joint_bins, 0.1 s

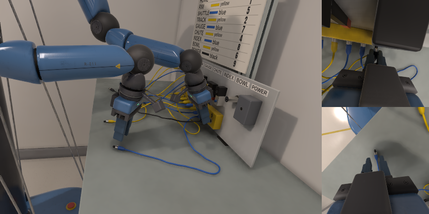R joints -22 -3 98 6 -103 -141, 354 -79 60, -17 5 -98, 27 96 0, 25. L joints -21 24 61 -16 -65 40, 633 60 70, 42 11 -90, 25 -97 0, 13. Torso joints 789. Base. Camera 430 -582 362, 6 92 -38, 99 -1 12

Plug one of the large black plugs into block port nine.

128 128 128 128 128 128 69 129 130 125 129 129 126 1 128 128 128 128
